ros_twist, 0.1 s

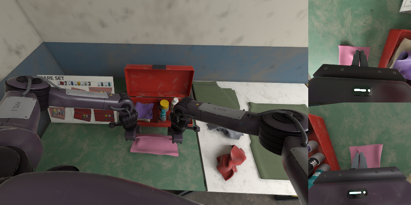R 450 6 44, -1 1 -100, -97 -26 0, 3. L 396 227 43, -1 0 -100, 97 26 -1, 3. Base. Head 17 52. Camera 129 24 758, 59 18 -79, 30 -96 0

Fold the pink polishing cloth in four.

right_twist: {linear: {x: 0.022, y: 0.008, z: -0.048}, angular: {x: 0.00, y: 0.00, z: 0.00}}
right_gripper: {position: 0.005}
left_twist: {linear: {x: 0.023, y: 0.003, z: -0.043}, angular: {x: 0.00, y: 0.00, z: 0.00}}
left_gripper: {position: 0.005}
cmd_vel: {linear: {x: 0.000, y: 0.000}, angular: {z: 0.00}}
head: {pan: 0.00, tilt: 0.00}
